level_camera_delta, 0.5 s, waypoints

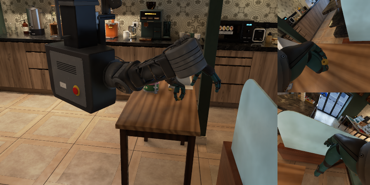R 315 385 1033, 5 99 13, 90 1 -43, 96, tips 15 -12 123, 21 106 124, 4 106 125, -13 107 122. L 264 609 1395, 0 100 -1, -81 0 -58, 20, tips 15 -28 124, 23 -63 125, 6 -63 125, -10 -42 56. Base. Camera 1438, 0 38 93, 100 0 0

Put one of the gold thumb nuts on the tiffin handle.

R500500500 L430367607500453500485t501487497i499508498m500505498r500500500 B500500500
